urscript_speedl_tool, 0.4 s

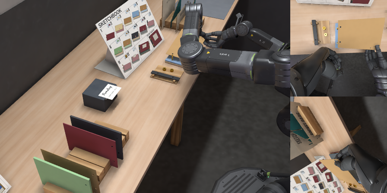R 314 935 1554, -98 2 19, 8 95 31, 0, tips 16 42 124, 24 54 126, 5 52 125, -12 49 122, -28 51 109. L 283 863 1364, 74 62 24, 64 -77 3, 24, tips 15 -27 124, 21 -66 125, 4 -66 125, -13 -67 122, -27 -69 109. Base. Camera 1016, 0 66 75, 100 0 0

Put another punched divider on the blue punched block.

speedl(in_tool([-0.001, -0.005, -0.002, 0.01, -0.04, 0.10]), a=5) # right
rq_move(255) # right
set_thumb([0.000, 0.000, 0.000]) # right
set_index([0.000, 0.000, 0.000]) # right
set_middle([0.000, 0.000, 0.000]) # right
set_ring([0.000, 0.000, 0.000]) # right
set_little([0.000, 0.000, 0.000]) # right
speedl(in_tool([0.000, 0.000, 0.000, 0.00, 0.00, 0.00]), a=5) # left
rq_move(191) # left
set_thumb([0.000, 0.000, 0.000]) # left
set_index([0.000, 0.000, 0.000]) # left
set_middle([0.000, 0.000, 0.000]) # left
set_ring([0.000, 0.000, 0.000]) # left
set_little([0.000, 0.000, 0.000]) # left
set_base([0.000, 0.000, 0.000])
